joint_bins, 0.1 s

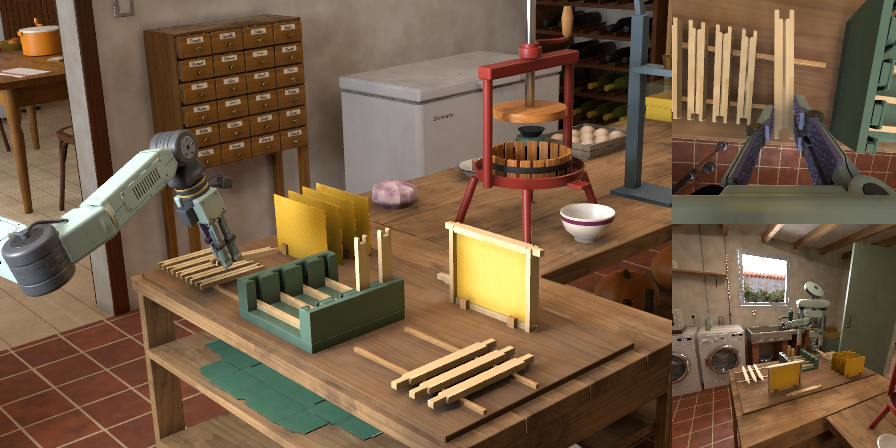R joints 65 90 -71 116 -92 90 16, 724 -31 923, 32 12 -94, 56 -82 8, 23. Torso joints 616. Base. Camera 646 -1891 1583, 16 94 -31, 98 -18 -5

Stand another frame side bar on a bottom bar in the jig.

122 138 128 114 131 137 107 1 128 128 128 128
